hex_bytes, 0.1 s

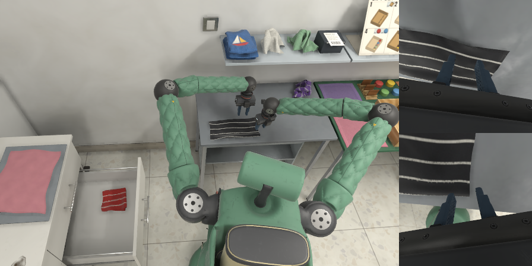R 397 1324 1072, -8 99 11, 93 3 37, 38. L 303 1324 1175, -3 99 -16, 99 4 10, 37. Base. Camera 2120, 2 79 61, 100 -3 0

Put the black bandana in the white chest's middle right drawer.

7CD7FA83F80980A8DFA8180C8FC82A8297EA8049E0800800800
